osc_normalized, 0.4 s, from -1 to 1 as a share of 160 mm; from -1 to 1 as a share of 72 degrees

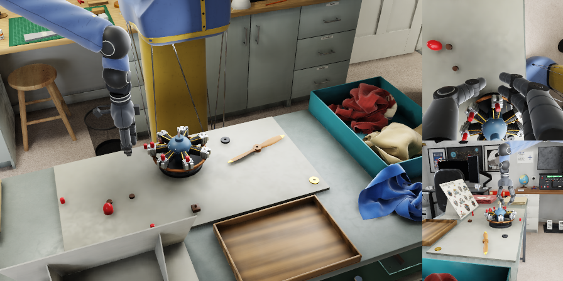R 676 -384 126, -5 1 -100, -98 22 5, 25, tips 0 -25 177, 15 22 178, -15 22 178. Base. Camera 1807 -509 1014, -74 26 -62, 35 94 -1

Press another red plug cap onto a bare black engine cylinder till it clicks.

[0.190, -0.646, -0.120, -0.001, -0.012, 0.001, 0.68, 0.000, 0.000, 0.000, 0.000, 0.000, 0.000, 0.000, 0.000, 0.000, 0.000, 0.000, 0.000]
